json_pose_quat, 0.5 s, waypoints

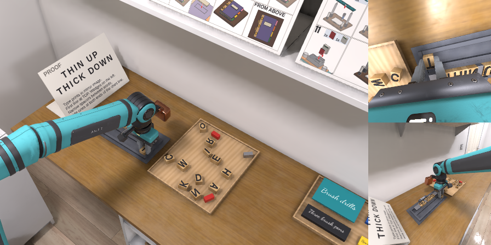R 668 -149 30, 0 1 -100, 8 100 1, 23. Base. Camera 13 -717 1137, 57 34 -75, 52 -85 1
{"arm": {"position": [0.668, -0.149, 0.030], "rotation": [0.000, -0.040, -0.999, -0.003], "gripper": 0.023}, "base": [0.000, 0.000, 0.000]}

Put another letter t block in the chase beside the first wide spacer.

{"arm": {"rotation": [-0.002, -0.040, -0.999, 0.001], "gripper": 0.038}}
